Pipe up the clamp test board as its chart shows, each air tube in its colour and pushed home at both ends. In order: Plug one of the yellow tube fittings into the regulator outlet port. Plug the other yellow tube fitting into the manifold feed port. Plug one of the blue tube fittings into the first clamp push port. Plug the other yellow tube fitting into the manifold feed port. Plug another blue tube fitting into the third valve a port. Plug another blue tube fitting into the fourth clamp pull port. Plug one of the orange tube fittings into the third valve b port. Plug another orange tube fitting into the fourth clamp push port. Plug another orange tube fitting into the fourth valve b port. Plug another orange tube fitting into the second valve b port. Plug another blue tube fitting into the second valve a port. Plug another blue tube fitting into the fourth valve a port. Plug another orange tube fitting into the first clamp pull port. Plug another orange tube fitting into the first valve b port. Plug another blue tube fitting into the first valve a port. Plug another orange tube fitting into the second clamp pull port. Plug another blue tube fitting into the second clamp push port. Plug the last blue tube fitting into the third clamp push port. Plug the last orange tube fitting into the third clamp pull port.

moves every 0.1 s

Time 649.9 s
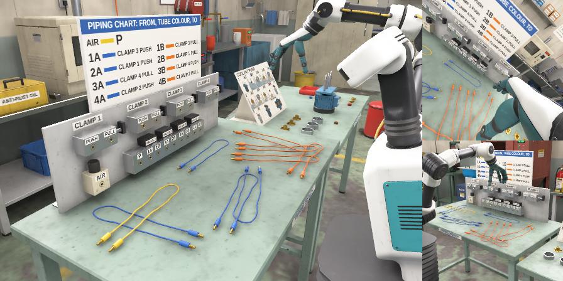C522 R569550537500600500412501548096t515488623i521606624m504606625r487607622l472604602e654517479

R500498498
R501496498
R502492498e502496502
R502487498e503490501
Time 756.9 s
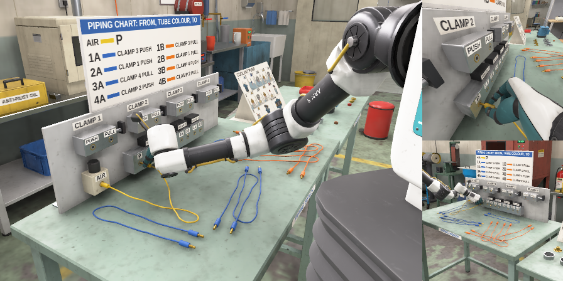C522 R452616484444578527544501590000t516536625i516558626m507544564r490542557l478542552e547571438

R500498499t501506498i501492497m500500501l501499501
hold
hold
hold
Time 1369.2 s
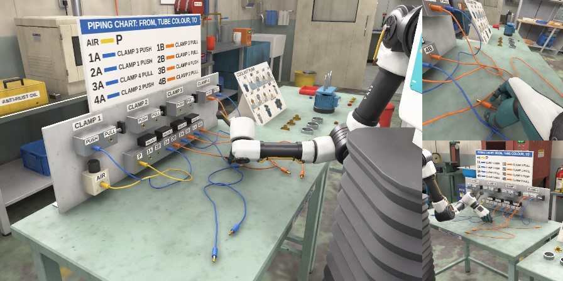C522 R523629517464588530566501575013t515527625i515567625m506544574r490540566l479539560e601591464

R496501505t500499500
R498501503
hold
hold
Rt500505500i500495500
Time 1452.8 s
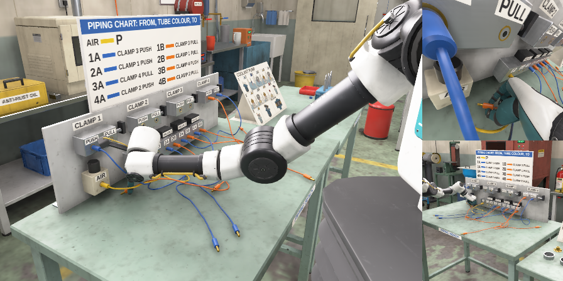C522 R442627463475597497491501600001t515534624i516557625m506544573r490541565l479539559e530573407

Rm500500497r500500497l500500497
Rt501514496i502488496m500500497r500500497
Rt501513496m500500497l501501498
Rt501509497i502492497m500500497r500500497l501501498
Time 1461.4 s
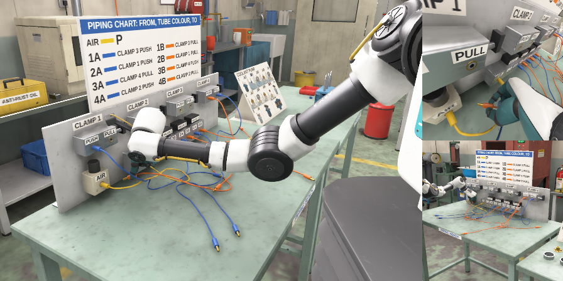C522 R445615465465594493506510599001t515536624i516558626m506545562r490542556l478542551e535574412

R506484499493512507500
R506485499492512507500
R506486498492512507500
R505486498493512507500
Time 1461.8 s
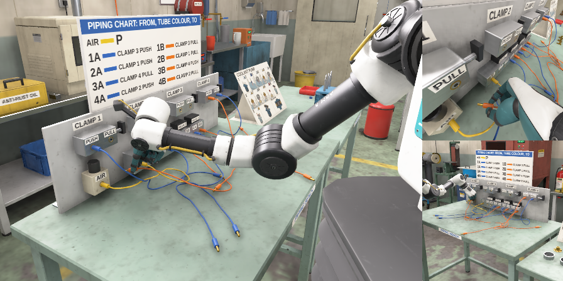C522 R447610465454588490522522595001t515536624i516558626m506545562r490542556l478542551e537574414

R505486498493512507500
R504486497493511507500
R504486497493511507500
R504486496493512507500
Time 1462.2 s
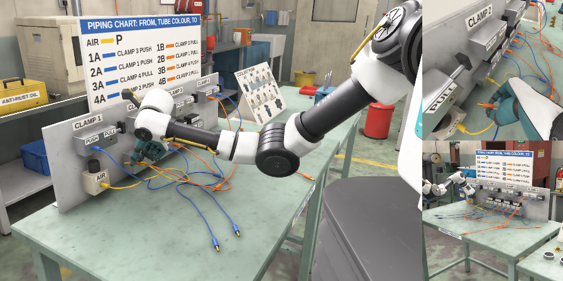C522 R448605464444582490534534587001t515536624i516558626m506545562r490542556l478542551e540574417

R503486496492512508500
R503486495492512508500
R503485495493512507500
R503484494493512507500
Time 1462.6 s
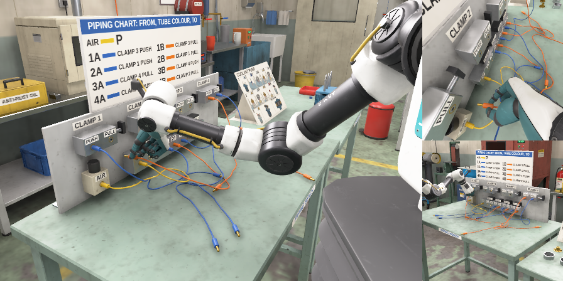C522 R448599462434575492544547576001t515536624i516558626m506545562r490542556l478542551e542574419

R502483493493511507500
R501482492493511507500
R499480492493510506500
R496480492496506504500
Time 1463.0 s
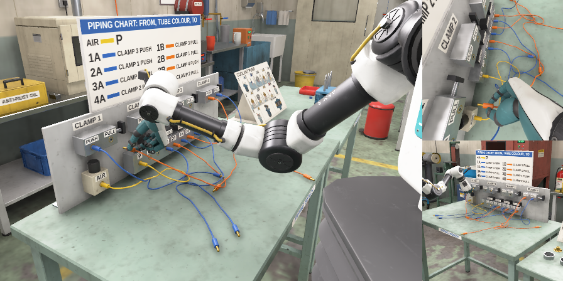C522 R447592460426568496550558564001t515536624i516558626m506545562r490542556l478542551e542574420

R494482493
R493488494
R493492496500500500500
R495496499
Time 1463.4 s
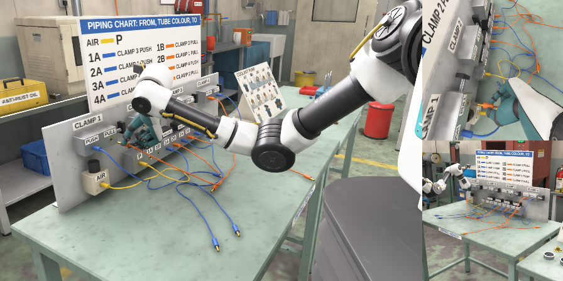C522 R444588458426567496550559563001t515536624i516558626m506545562r490542556l478542551e538572418

R497496501
R499498501
hold
hold
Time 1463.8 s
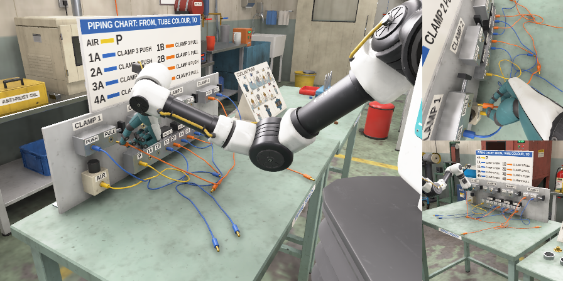C522 R444588459426567496550559563001t515536624i516558626m506545562r490542556l478542551e536571418

hold
R497497500500501501500
R494497501500502501500
R493498501501503501500
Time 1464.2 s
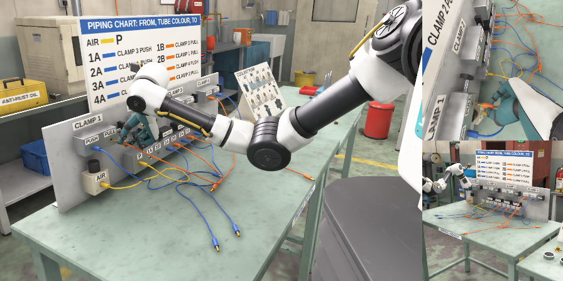C522 R442588459425567498551559562001t515536624i516558626m506545562r490542556l478542551e535571417

R494498502
R495497502
R497497501500501501500
R499498500
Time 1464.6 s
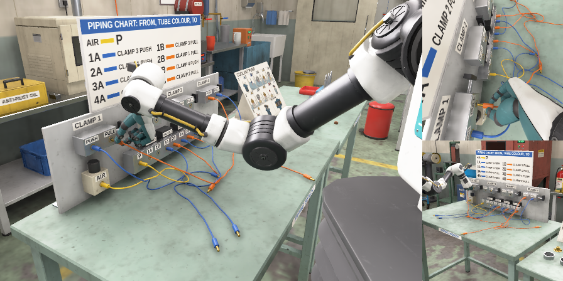C522 R440588460425566499552559562001t515536624i516558626m506545562r490542556l478542551e533570416

hold
hold
hold
R501498499
R500498499
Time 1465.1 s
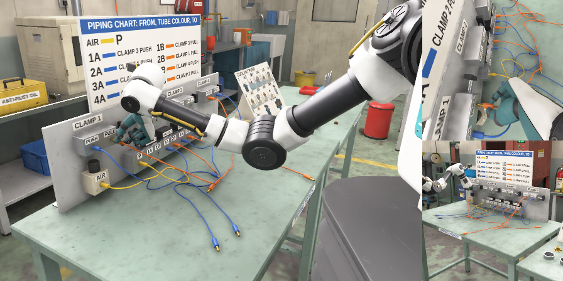C522 R439588460425566500552559562001t515536624i516558626m506545562r490542556l478542551e532570416

R500498500
R499498500
R499497500
R499497500
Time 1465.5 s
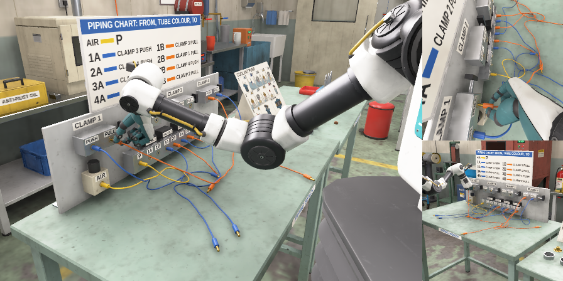C522 R439588461425566500552559562001t515536624i516558626m506545562r490542556l478542551e532569416

hold
hold
hold
R500498499
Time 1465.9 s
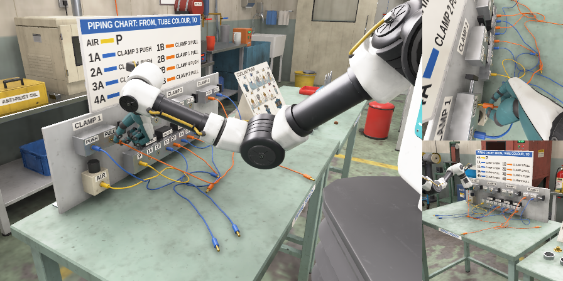C522 R439588461425566500552559562001t515536624i516558626m506545562r490542556l478542551e531569416

R499498500
R498498500
R498497500
Rt503511497i502487495r500501500
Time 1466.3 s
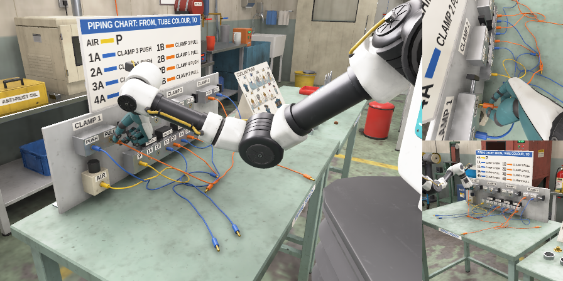C522 R438587461425566500552559562001t515536624i516558626m506545562r490542556l478542551e531568416

hold
hold
hold
R499498500
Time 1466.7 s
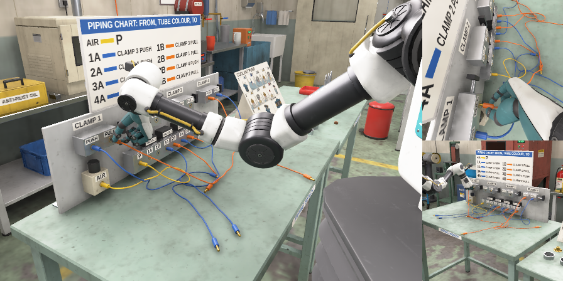C522 R438587461425566500552559562001t515535624i516557625m506545562r490543556l478542550e530568416

R498498501
R498498501
R498498502
hold
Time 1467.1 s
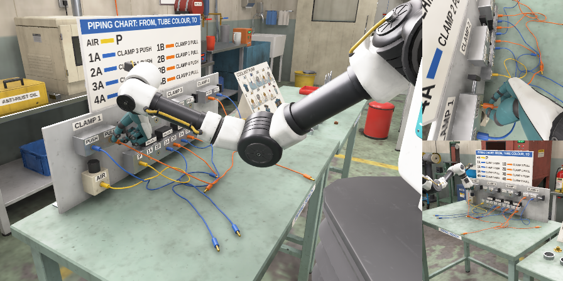C522 R437588462425566499552559562001t515535624i516557625m506545562r490543556l478542550e530568416

R499497500
hold
hold
hold
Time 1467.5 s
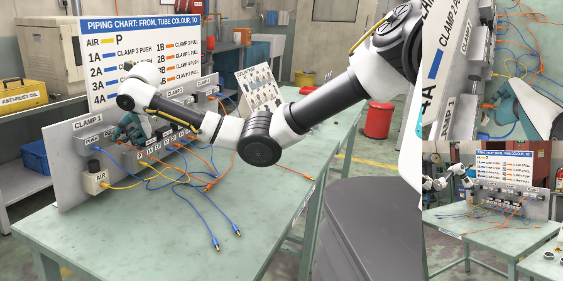C522 R437587462425566500552559562001t515535624i516557625m506545562r490543556l478542550e530567416

hold
hold
Rt502508498i501491497
Rt501502499i501497499
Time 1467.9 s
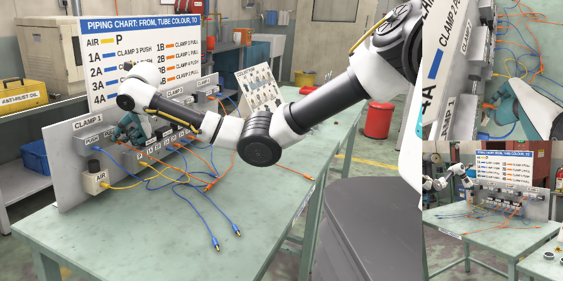C522 R437587462425566500552559562001t514535624i516557625m506545562r490543556l478542550e530567416

R501498499t500499500i500501500
Rt500497500i499503500
Rt500495500i499504500
hold
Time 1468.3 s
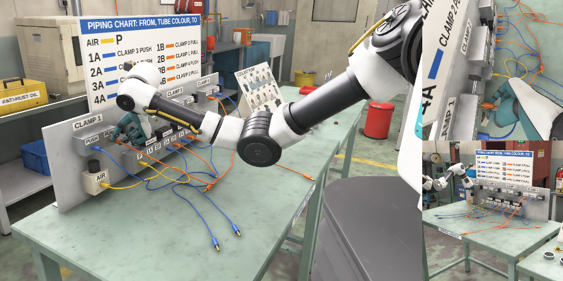C522 R437587462425566500552559562007t514531624i515561625m506545562r490543556l478542550e530567416

Rt500498500
Ri500502500m500500502r500500503l500499501
Rt501500500m500499507r500500504l501498505
Rm500499505r501496505l500498504
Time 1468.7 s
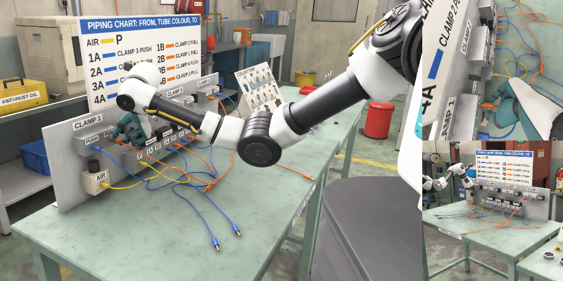C522 R437587462425566500552559562009t515530624i515564626m507544566r490543559l478540553e530567416

R501498499501499499500t501499500m500499507r500498505l501498506
R503497498505499494500m500501504r500500503
R504496496510498489500r500501503l501500504
R504496494512497487500m500500502r500500502l500500502
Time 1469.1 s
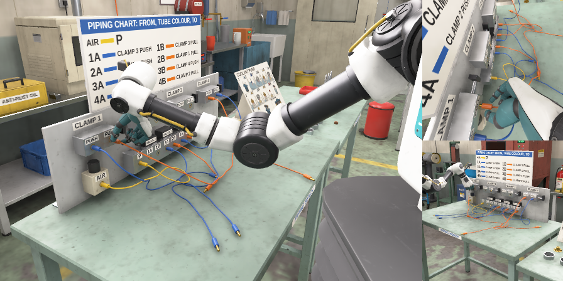C522 R438587462430571503555551566010t515529624i515564626m507545571r490541563l479539558e527567413

R504496494512497487500r500499503
R505497494512498487500r500499501l500500501
R504497494512498487500m500500502r500499501
R503497494512497486500
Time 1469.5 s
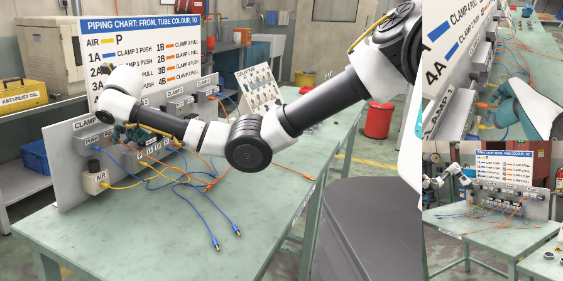C522 R440587460446583515560525576010t515529624i515564626m507544573r490540566l479539560e522566406

R502497495512497486500
R501497496512498487500
R500497497511498489500
R500498498507498493500
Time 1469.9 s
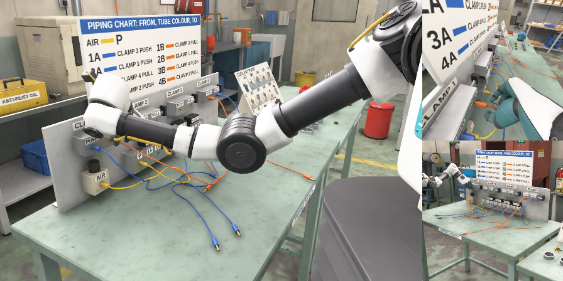C522 R440587460461588527559502580010t515529624i515564626m507544574r490540566l479539560e518563400

hold
hold
Ri500498500
Rt500504500i501495500
hold
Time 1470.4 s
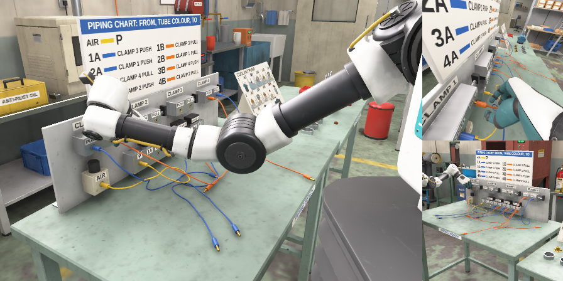C522 R440587460462588527559501581008t515530624i516562626m507544574r490540566l479539560e518563400

R501499499i501494500
Rt500503500i500495500
Rt500503500i500495500
Ri500494500
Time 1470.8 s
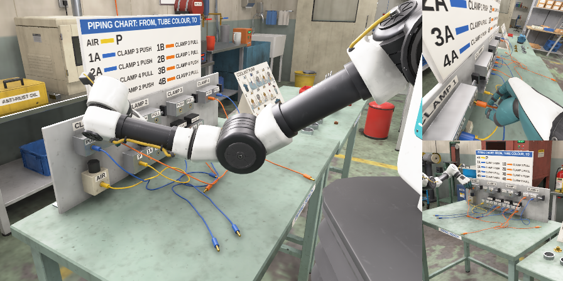C522 R440587460462588527559501581001t515534624i516556626m507544574r490540566l479539560e518563400

Rt500503500i501494499
Rt500503501i501494499
Rt500504500i501494498
Rt500504500
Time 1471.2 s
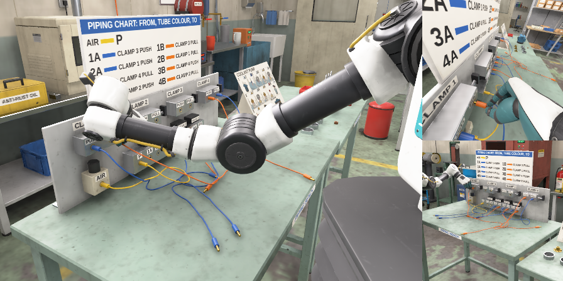C522 R440587460462588527559501581000t515537625i517552626m507544574r490540566l479539560e518563400

Rt500506500
Ri500499500
Rt500508499
R500498499t500508499
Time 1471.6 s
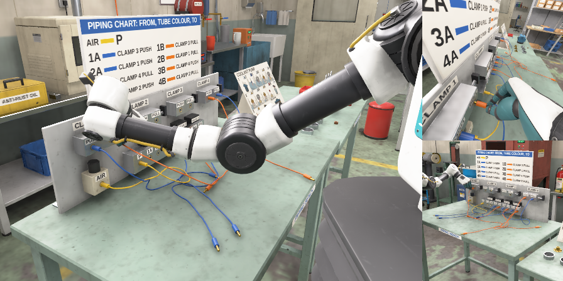C522 R440587459462588527559501581000t515540626i516552626m507544574r490540566l479539560e518563400

R499498500t501511496i502491497m500499499l500500499
R498498501t502521491i504479491m500499497r500500497l500500497
R497499502t504530485i506470485l501500497
R496499502t504531485i506470484m500500497r500500497
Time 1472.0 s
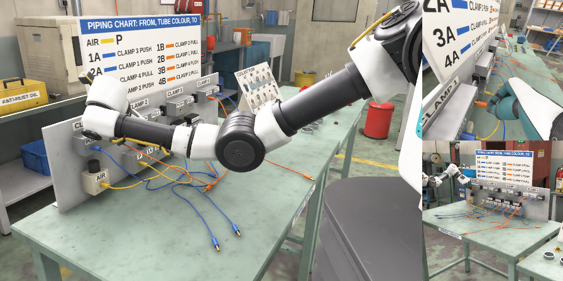C522 R440587460462588527559501581000t515542625i517551626m507543572r490540564l479539557e517562400

R495499502m500500497r500500497l501501497
R494498502m500500497
R494498502m500500497r500500497
R493498502t506527487m500500497r500500497l500500498
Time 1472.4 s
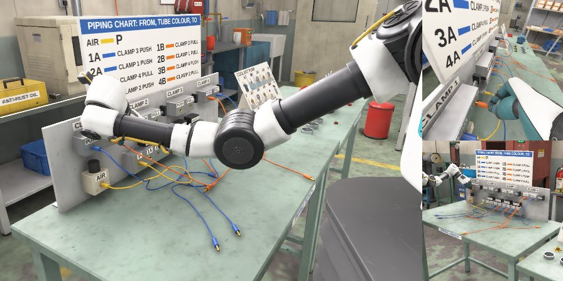C522 R439587460462589527559501581000t512545624i517549625m507543568r490540561l479540555e516561400

R493499503m500500497l500500498
R493499502m500500497r500501497l500500498
R492499503m500500497l500501498
R492499502m500501498
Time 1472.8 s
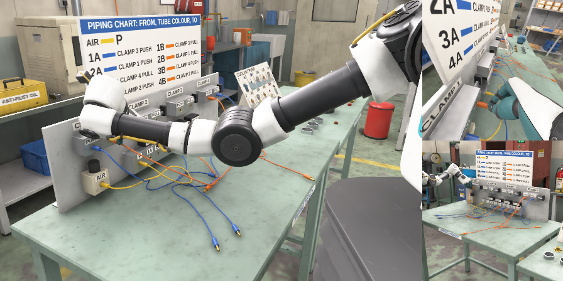C522 R438587461462589527559501580000t511546623i517549625m507544565r490540557l479540552e515559400

R492500502m500501498r500501499
R492500502m500501499l500501499
Rr499502499
hold
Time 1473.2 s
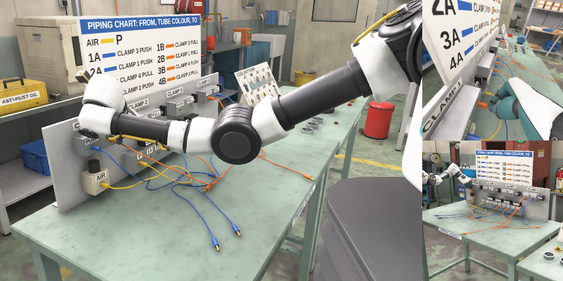C522 R438587461463589527560500580000t511546623i517549625m507545563r490542556l478542551e514558400

hold
R495501501
R498501500r500501500
R500501499
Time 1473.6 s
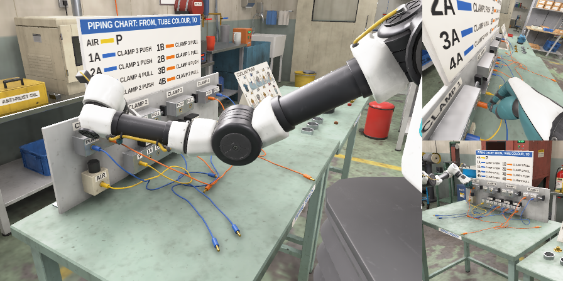C522 R438587461462588527559501580000t511546623i517549625m507545563r490543556l478542551e515559400

R502501498
R502501498500500500500i505473486
hold
hold
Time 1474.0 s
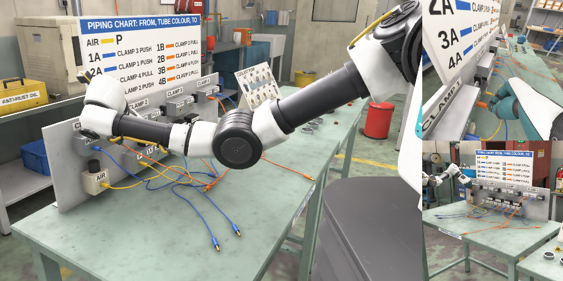C522 R438587461462588527559501581000t511546623i518548625m507545563r490543556l478542551e516561400

Rt507528488i505473485
hold
Rt507527488i505474486
Rt506516493i502485492m500500502r500499502l500499501
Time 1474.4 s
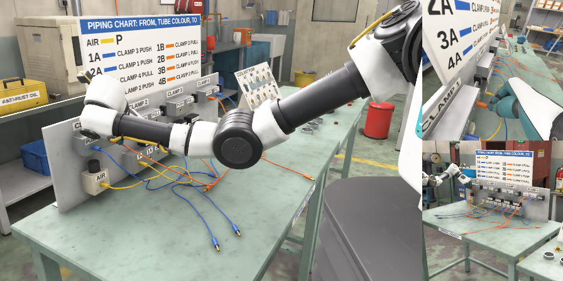C522 R439587461462588527559501580000t510547624i518546624m507545563r490543556l478542551e516561400

Rt505496499i499506500m500499504r500499504l501499503
Rt505483501i497519502m500498510r500498505l501498505
Rt505481501i497520502r500499504
Rt506480501i496519501l500499503
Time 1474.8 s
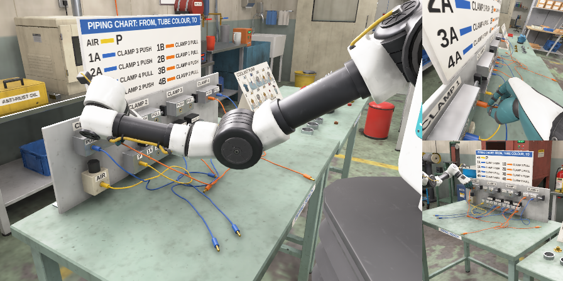C522 R438587461462588527559501581001t514535624i516560625m507543572r490541561l479540555e516561400

Rt502492500i498507500m500500502r500500502
Rt500499500i499500500r500500502l500500502
Ri500497500r500500502
Rt499502500r500500502l500500502
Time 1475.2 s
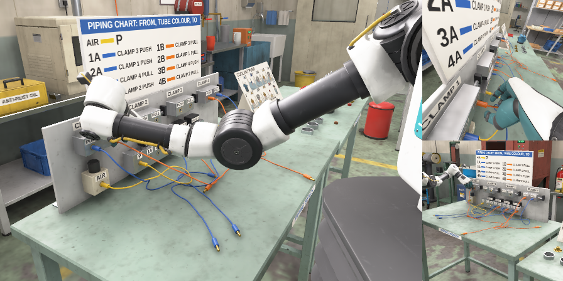C522 R439587460462588527559501581012t515528624i515566625m507543574r490541563l479539557e516561400

Rr500500502l500500502
Ri500499500
R502497499r500499501
Rr500499501
hold
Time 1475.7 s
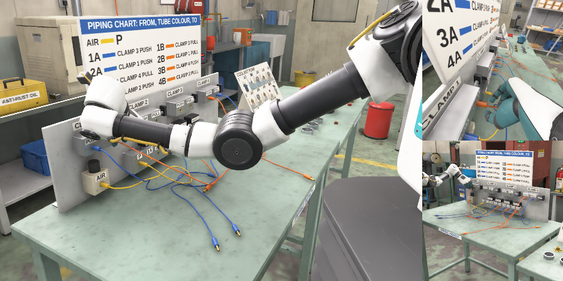C522 R439587460462588527559501581010t515529624i515564625m507543574r490540566l478539559e516561400

R502498498
hold
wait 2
Rt500504500i500496500
R501499500
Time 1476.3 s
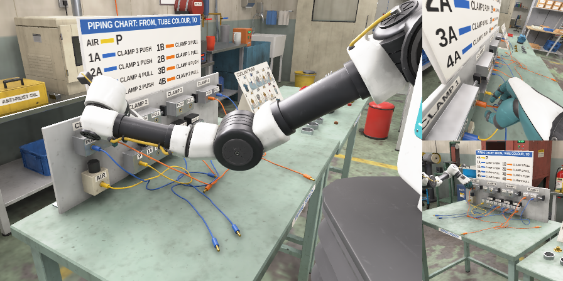C522 R439587460462588527559501581009t515529624i515564625m507543574r490540566l478539559e516561400

Ri500495500
Rt500503500i500495500
Rt500503500i500495500
Rt500503500i501495500
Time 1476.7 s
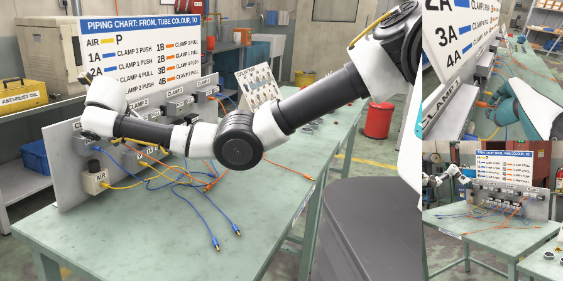C522 R439588460462588527559501581002t515533624i516558626m507543574r490540566l478539559e516561400

Rt500503500i501495500
Rt500503501i501495500
Rt500504500i501494499
Rt500504500i501494498
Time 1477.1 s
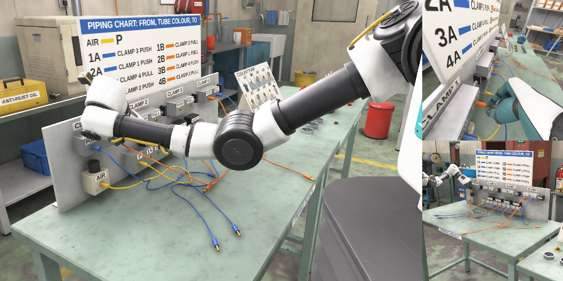C522 R439587461462588527559501581000t515537625i517554626m507543574r490540566l478539559e516561400

Rt500506500i501494498
hold
Rt500506498i501493498
R500499499t502517493i503481493m500500498r500500498l500500498
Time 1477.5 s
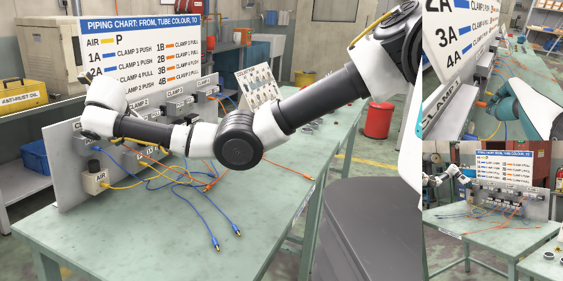C522 R439587460462588527559501581000t515539625i517554626m507543574r490540566l478539559e516561400

Rt503527487i505471486m500500497r500500497
Rt504531485i506469484m500500497l501500497
Rm500500497r500500497
Rm500500497r500500497l501501498
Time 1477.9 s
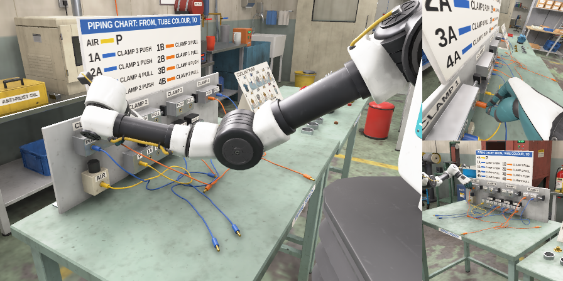C522 R439587461462588527559501580000t515538625i517551625m507543570r490540563l479539556e516561400

Rm500500497l500501498
Rm500500497r500500497l500500498
R499499499m500500497l500500498
R498499500m500500497r500501497l500501498
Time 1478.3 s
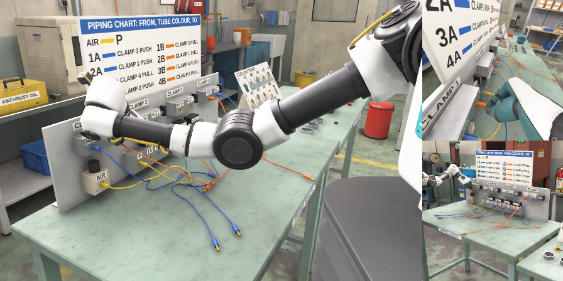C522 R439587461462588527559501580000t515538625i517551625m507543566r490540559l479540554e516561400

R497498500m500500497l500501498
R496498500m500501498r500501498l500501498
R495498500r500501498
R494498501m500501499l500501499
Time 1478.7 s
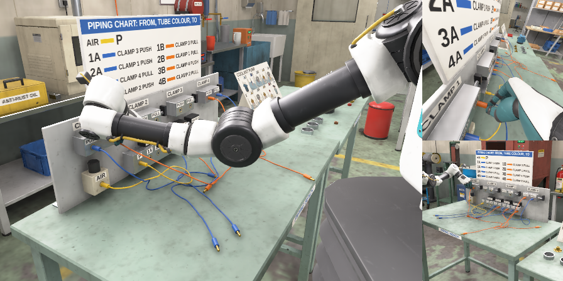C522 R438587461463589527560500580000t515538625i517551626m507544563r490541557l478541551e515560400

R493498501r500501499
R493498501r499502499
R492498502
hold
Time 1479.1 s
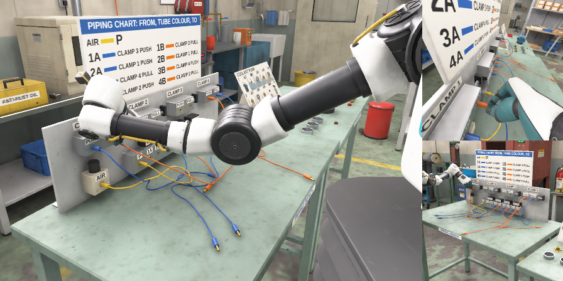C522 R438587461463589527560500580000t515539625i517552626m507545563r490543556l478542551e514558400

hold
hold
R494499502
R496499501
R497499500
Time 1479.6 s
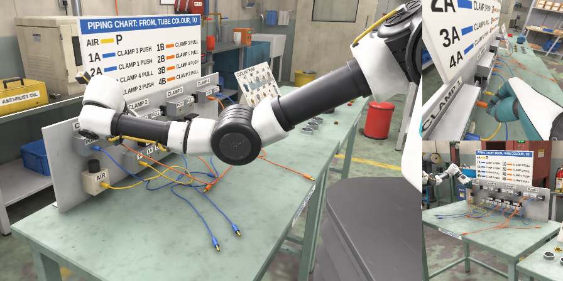C522 R438587461463589527560501580000t515539625i517552626m507545563r489543556l478542551e514559400

R498499499
R499499498
R500499498
R501499498
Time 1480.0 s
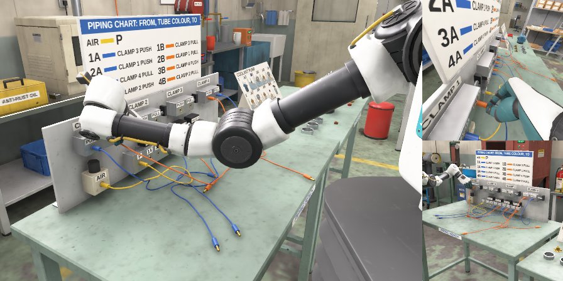C522 R438587460462589527559501580000t515539625i517552626m507545563r489543556l478542551e515560400

R501499498
R502499498
R502499498
R502499498
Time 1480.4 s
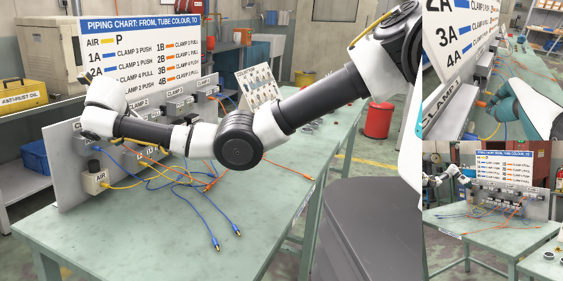C522 R439587460462588527559501581000t515539625i517552626m507545563r489543556l478542551e516561400

hold
hold
Rt503530486
Rt502521491i503480491m500500502r500499502l500499501
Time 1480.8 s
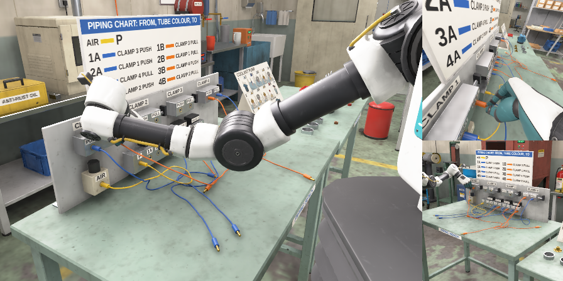C522 R439587460462588527559501581000t515539625i517552626m507545563r489543556l478542551e516562400

Rt500503497i500499498m500499507r500499503l501498505
Rt500490499i498516500r500498508
Rt499487500i497516500m499500506r500499505l500499504
Rt499486501i497515499
